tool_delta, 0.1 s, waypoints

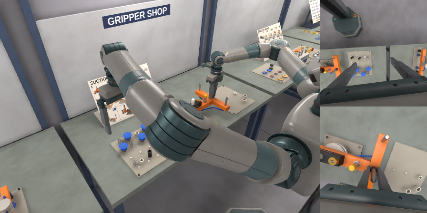R 328 775 1169, 0 100 0, 68 0 74, 25. L -139 511 605, 0 100 0, -73 0 -69, 128. Base. Camera 887, -1 59 81, 100 2 0

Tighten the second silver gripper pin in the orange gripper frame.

R499500500499500615475 L500500500500500500500 B500500500
